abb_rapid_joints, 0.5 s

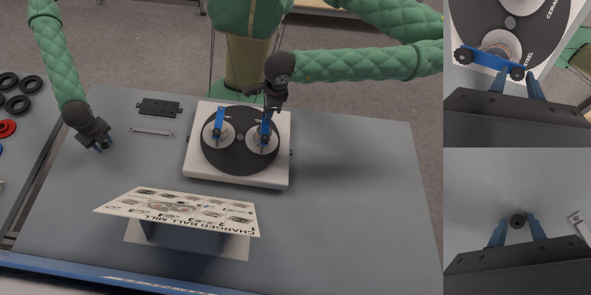R joints 92 53 -108 94 -90 73 -28, 821 -372 15, 0 0 -100, -93 37 0, 44. L joints 97 56 -94 128 93 -89 -3, 607 208 182, 0 0 -100, -96 -27 0, 39. Torso joints 617. Base. Camera 1129 196 903, -43 -12 -89, -28 96 0
T_ROB_R: MoveAbsJ [92.5,53.3,-108.1,94.1,-90.0,73.3,-27.8], vmax, fine, tool0;
T_ROB_R: g_MoveTo 43.7;
T_ROB_L: MoveAbsJ [96.6,56.0,-93.9,127.5,93.4,-88.9,-2.7], vmax, fine, tool0;
T_ROB_L: g_MoveTo 38.7;
Set_torso [616.8];
Set_base [0.0,0.0,0.0];

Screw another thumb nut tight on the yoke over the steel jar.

T_ROB_R: MoveAbsJ [92.5,53.3,-108.1,94.1,-90.0,73.4,-27.8], vmax, fine, tool0;
T_ROB_L: MoveAbsJ [97.8,55.9,-95.1,127.4,94.0,-88.3,57.8], vmax, fine, tool0;
Set_torso [614.9];
